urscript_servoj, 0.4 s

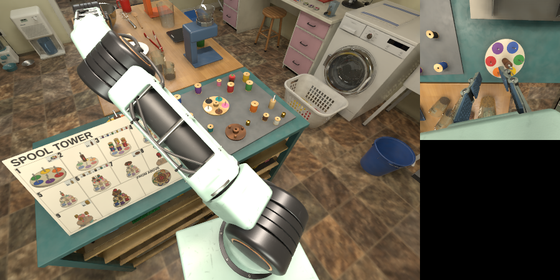R joints -36 60 -35 48 31 77 161, 653 254 181, 2 2 -100, -47 88 0, 50. Torso joints 430. Base. Head -18 54. Camera -11 113 696, 56 -18 -81, -30 -95 0
servoj([-0.6223, 1.0475, -0.6146, 0.8420, 0.5476, 1.3499, 2.8128])
rq_move(163)
set_torso([0.430])
set_base([0.000, 0.000, 0.0000])
set_head([-0.3064, 0.9487])

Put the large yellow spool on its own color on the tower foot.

servoj([-0.5483, 0.9664, -0.6561, 1.0721, 0.6064, 1.1757, 2.6957])
